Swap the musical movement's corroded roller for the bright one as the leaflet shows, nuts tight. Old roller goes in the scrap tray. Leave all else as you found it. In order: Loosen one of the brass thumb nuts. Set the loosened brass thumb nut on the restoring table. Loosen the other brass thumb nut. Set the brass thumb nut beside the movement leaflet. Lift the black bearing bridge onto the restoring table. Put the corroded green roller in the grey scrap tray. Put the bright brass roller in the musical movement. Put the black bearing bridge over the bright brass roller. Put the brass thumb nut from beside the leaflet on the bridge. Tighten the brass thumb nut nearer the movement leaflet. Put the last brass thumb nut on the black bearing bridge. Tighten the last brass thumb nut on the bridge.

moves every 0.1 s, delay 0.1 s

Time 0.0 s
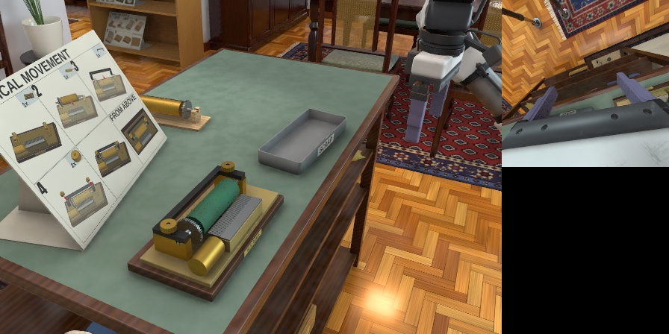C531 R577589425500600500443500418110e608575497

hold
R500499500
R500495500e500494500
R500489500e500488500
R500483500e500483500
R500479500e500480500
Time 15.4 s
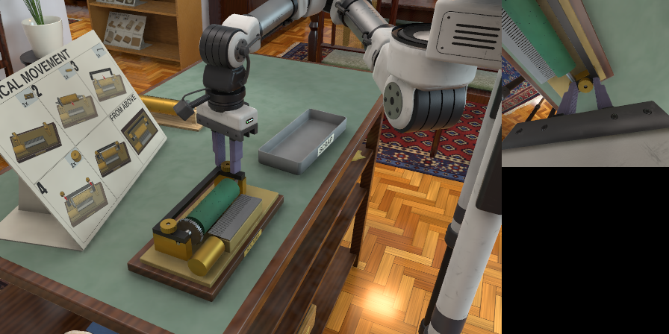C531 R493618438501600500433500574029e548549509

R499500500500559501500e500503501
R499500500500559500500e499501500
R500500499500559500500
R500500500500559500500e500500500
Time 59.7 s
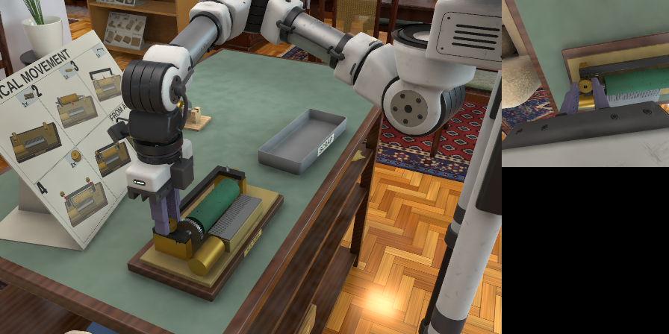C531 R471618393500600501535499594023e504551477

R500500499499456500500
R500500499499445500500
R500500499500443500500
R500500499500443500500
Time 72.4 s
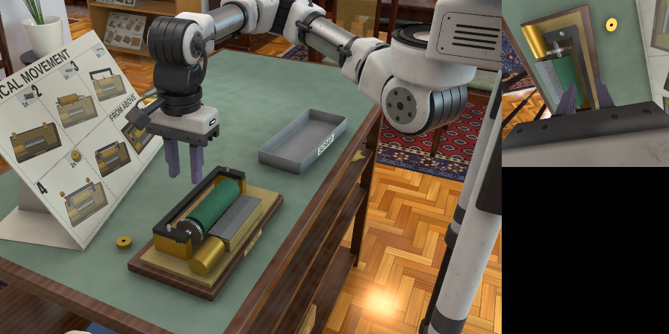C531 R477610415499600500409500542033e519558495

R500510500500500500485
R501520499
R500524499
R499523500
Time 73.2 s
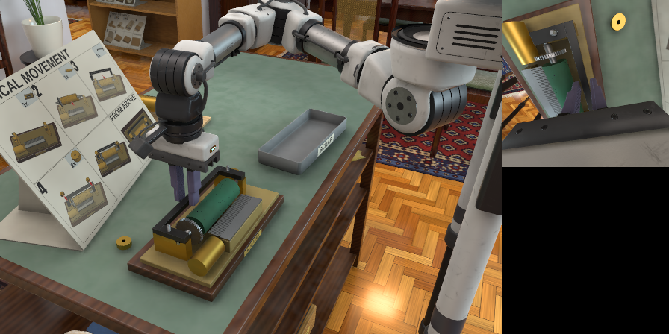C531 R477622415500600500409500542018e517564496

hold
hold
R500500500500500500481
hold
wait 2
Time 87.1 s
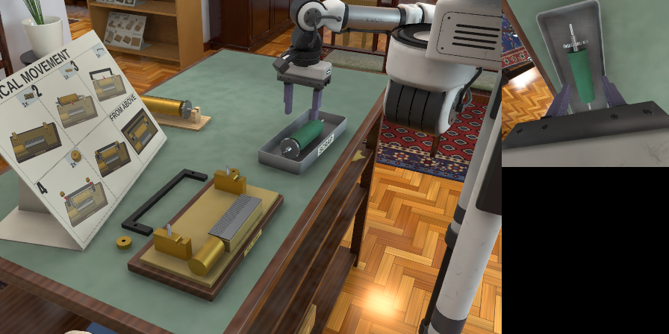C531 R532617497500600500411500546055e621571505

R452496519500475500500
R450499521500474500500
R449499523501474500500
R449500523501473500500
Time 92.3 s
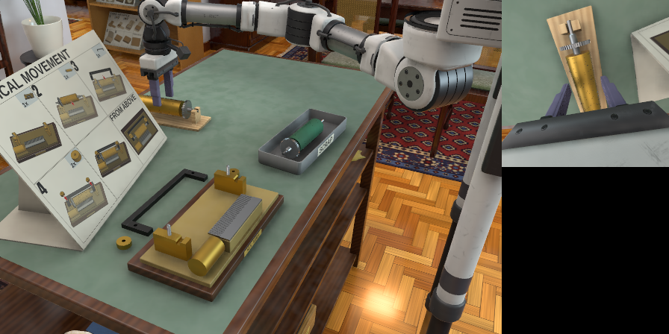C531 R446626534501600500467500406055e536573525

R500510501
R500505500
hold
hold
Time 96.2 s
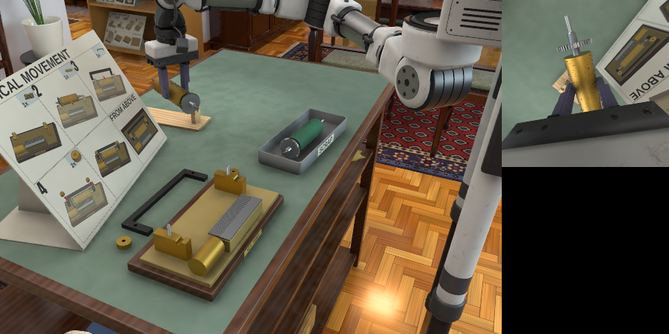C531 R460610507499600501421500438040e546564530

R525498446499531500500
R524499445499529500500e497497498
R522500445499526500500e492496495
R520500444499523500500
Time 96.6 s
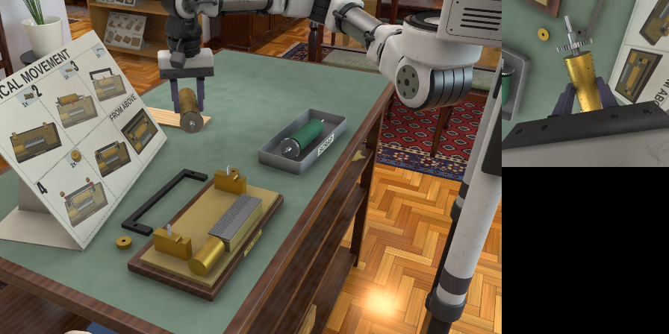C531 R472610480500600500401500484040e547562530

R518498444500520500500
R515498443500517499500
R512500443499515499500
R510501441499513500500
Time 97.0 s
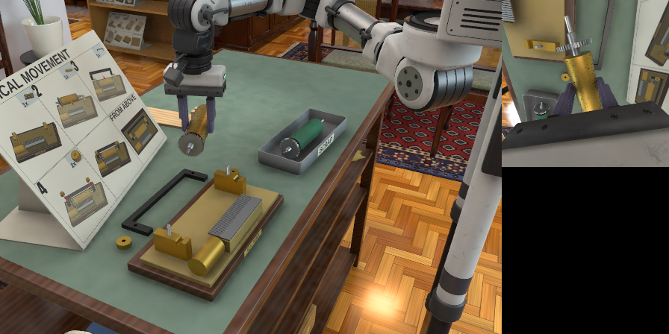C531 R478609459500600501401500510040e540557525

R509500440500511500500
R509498439500510500500
R509497440499510500500
R509499444500510500500
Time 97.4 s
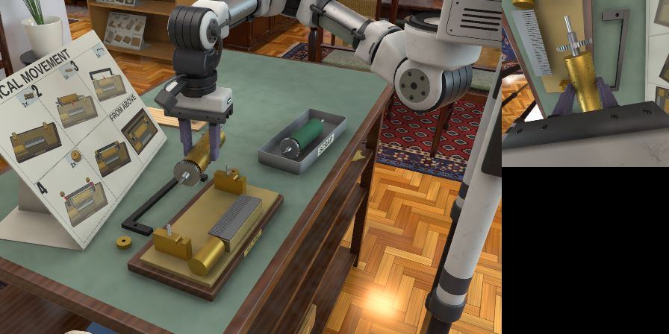C531 R482610434500600500404500527040e526553512

R509501448500510500500
R507501459500508501500
R505500471499505501500
R502499486499502500500
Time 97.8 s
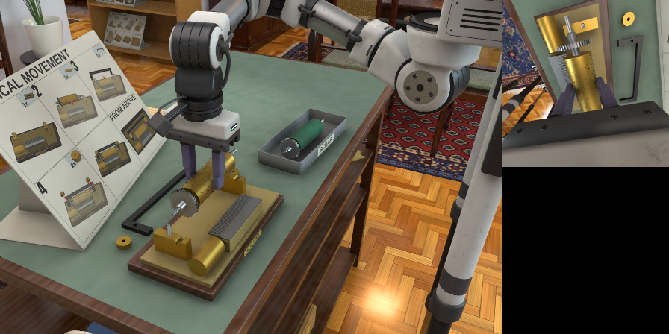C531 R485610412500600501409500541040e515549497

R500499496
hold
hold
R501506504
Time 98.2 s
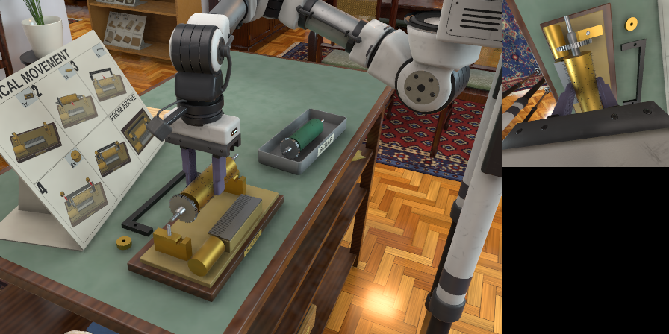C531 R486610408500600500409500542040e513549494

R503513507
R503517508
R502517506
R500516504
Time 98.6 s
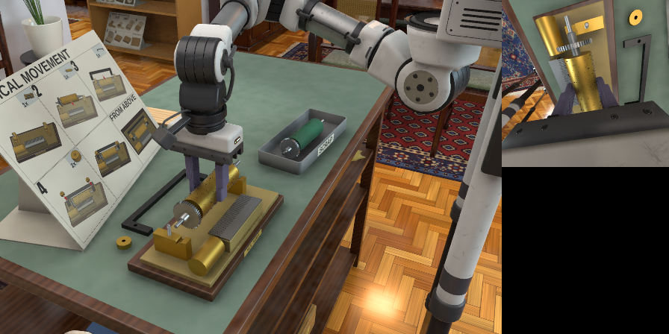C531 R487616411500600500409500542040e514551497

R500514502
R500509501
hold
hold
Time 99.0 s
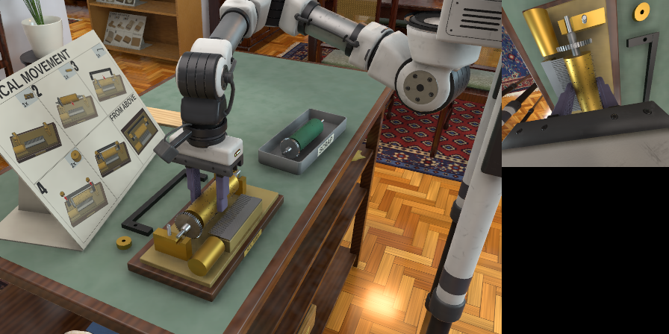C531 R487621411500600500409500542040e513554498

hold
R500501500
R500504500500501500500
R500505500
R500504500
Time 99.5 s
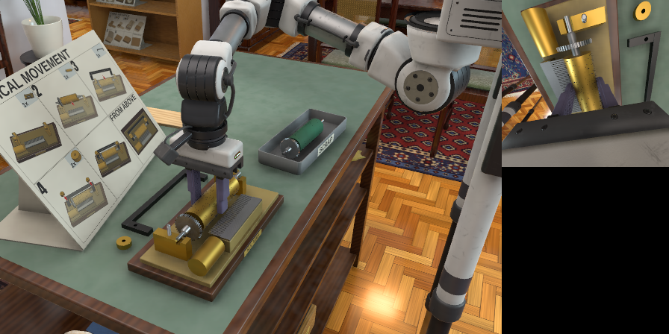C531 R487622411500600500410500543040e513554498

R500504500
R501504500
hold
R500500500
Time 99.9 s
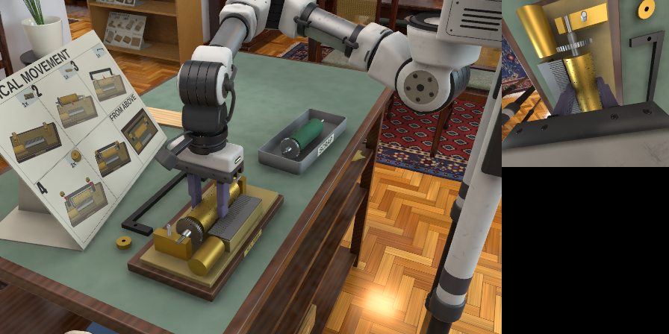C531 R487624411500600500410500543040e513555498

hold
hold
R500500500500500500514
R500500500500500500513
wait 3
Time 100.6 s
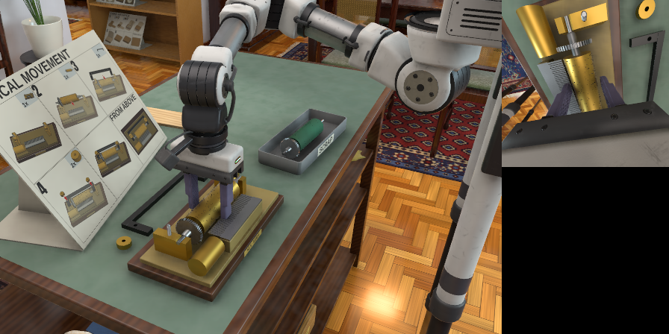C531 R487624411500600500410500543053e513555498

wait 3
R500489501
R500479501
R499476502
R496480503
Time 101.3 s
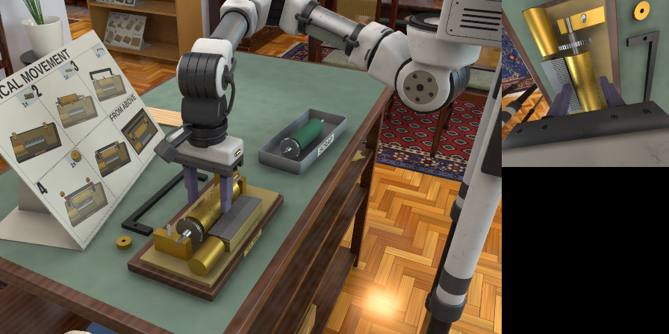C531 R487620412500600500410500543053e514553498

R488486510
R479491519
R469495529
R462497535500499500500
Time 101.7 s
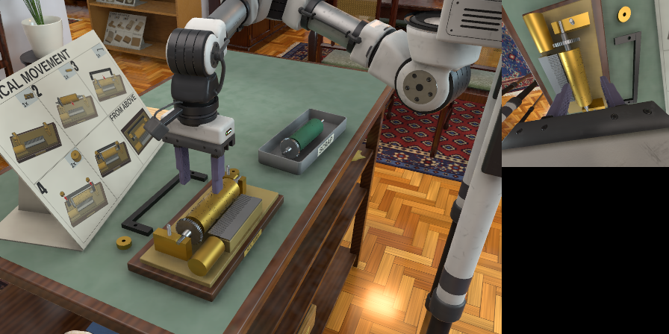C531 R482613416500600500410500543053e516551500

R460499538
R461503536
R466512532
R472520526
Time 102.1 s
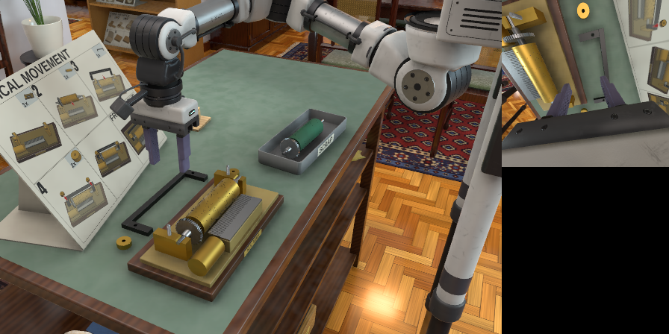C531 R465613431500600499409501542053e519554505

R482524516
R492522507
R498513501
R500505500
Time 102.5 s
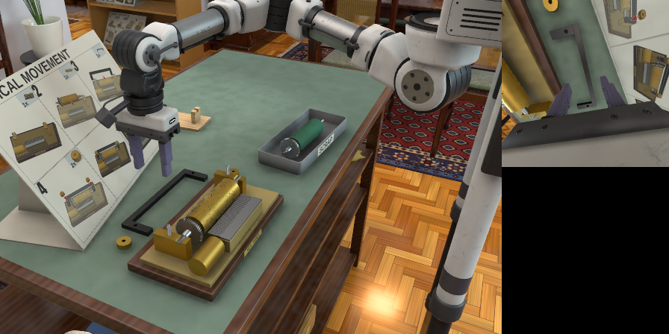C531 R457622439500600499409501542053e518559506

hold
hold
R498512500500500500470
R497525500
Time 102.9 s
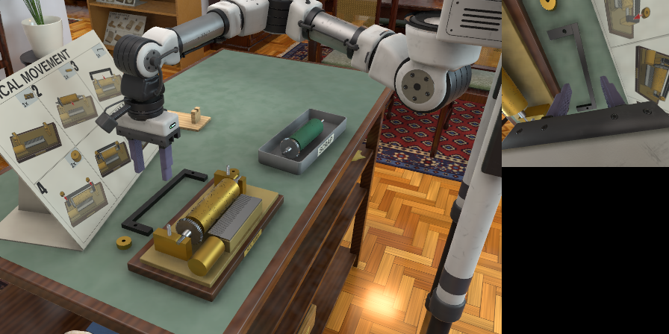C531 R457623439500600500409500542053e518560506

R498531499
R499529500
R499522500
R499515500
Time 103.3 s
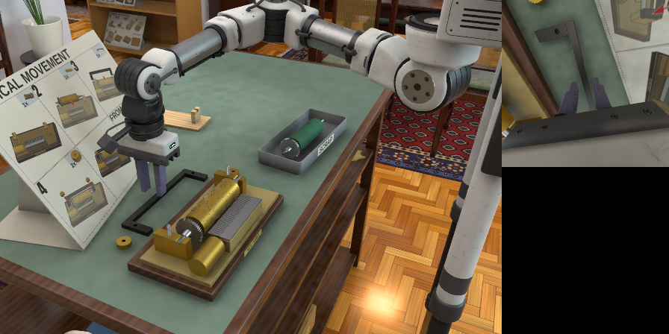C531 R456635439500600500409500542023e516566506

R500507500
hold
hold
hold
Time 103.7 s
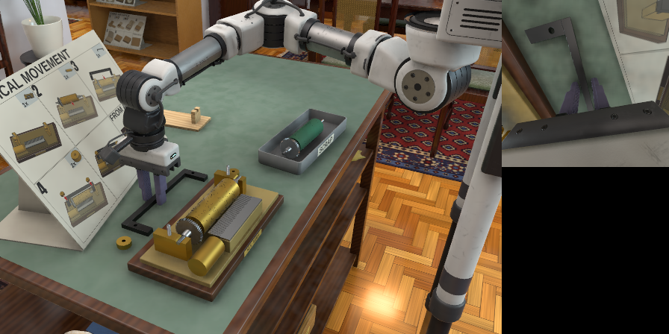C531 R456639439500600500409500542023e516568506

R499500500500500500476
hold
R500500500
hold
hold
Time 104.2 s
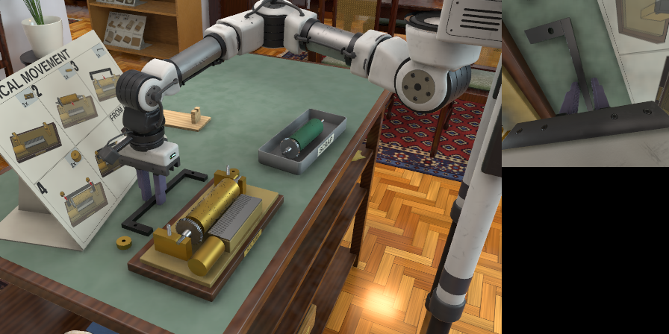C531 R456639439500600500409500542023e516568506

hold
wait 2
R500492500
R500482500
R501467500
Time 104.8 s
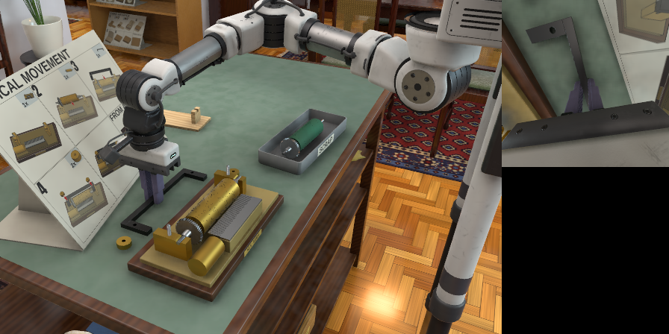C531 R456638439500600500409500542011e516567506

R502455499
R505450493
R510453485e500480493
R520467471
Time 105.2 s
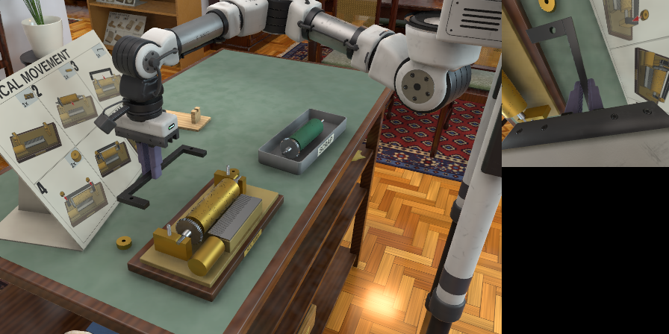C531 R457621438500600499409500542011e518559506

R528481461
R531491456
R529496457
R524499465
